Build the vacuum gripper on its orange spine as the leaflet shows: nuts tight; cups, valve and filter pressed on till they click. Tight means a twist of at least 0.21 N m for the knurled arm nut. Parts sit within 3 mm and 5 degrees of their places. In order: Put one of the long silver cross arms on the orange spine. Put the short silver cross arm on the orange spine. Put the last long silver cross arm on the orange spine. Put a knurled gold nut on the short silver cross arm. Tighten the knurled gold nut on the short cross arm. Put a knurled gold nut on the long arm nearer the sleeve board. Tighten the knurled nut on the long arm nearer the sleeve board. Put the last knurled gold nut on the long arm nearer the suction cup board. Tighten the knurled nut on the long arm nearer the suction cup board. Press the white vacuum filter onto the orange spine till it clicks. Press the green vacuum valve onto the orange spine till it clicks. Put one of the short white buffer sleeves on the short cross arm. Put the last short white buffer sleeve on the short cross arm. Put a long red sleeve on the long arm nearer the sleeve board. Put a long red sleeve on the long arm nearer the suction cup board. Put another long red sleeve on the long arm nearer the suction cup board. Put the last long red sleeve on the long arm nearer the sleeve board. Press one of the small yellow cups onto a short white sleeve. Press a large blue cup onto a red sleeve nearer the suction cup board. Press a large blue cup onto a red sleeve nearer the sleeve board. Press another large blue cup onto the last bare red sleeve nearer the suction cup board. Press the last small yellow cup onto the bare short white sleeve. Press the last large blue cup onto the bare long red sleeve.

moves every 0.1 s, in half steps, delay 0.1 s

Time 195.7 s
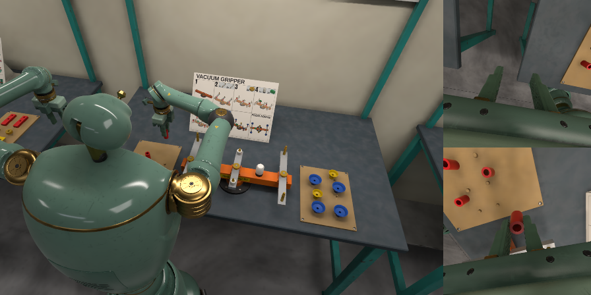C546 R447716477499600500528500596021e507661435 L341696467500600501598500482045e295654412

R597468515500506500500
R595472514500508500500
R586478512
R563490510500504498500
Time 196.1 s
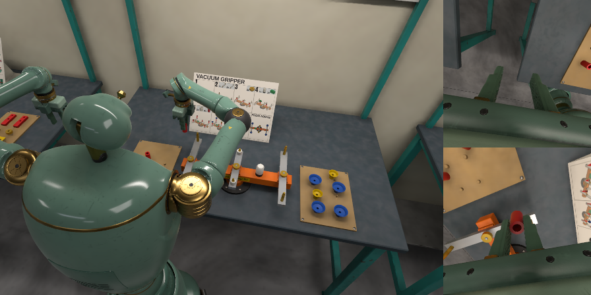C546 R468709480499600500533500595021e520656429 L341696467500600501598500482045e295654412

R540502506500504498500
R520504503
hold
hold
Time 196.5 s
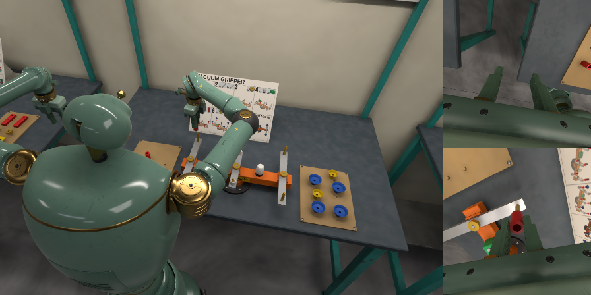C546 R478709482500600500535500594021e525655427 L341696467500600501598500482045e295654412

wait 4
R499500498
hold
hold
hold
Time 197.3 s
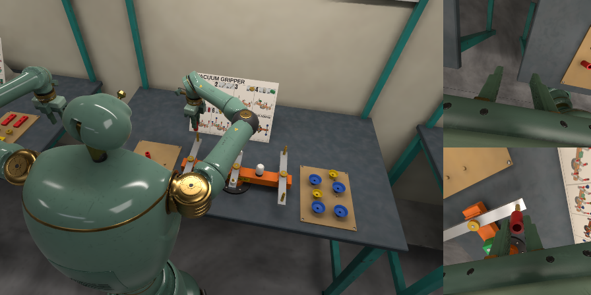C546 R478709482500600500535500594021e525655427 L341696467500600501598500482045e295654412

R507510498
R511522497
R509528496
R503528497
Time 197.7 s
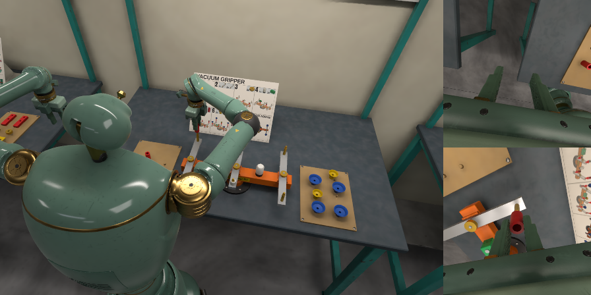C546 R479712482500600500535500594021e526657426 L341696467500600501598500482045e295654412

R500526498
R500522500
R500514500
hold
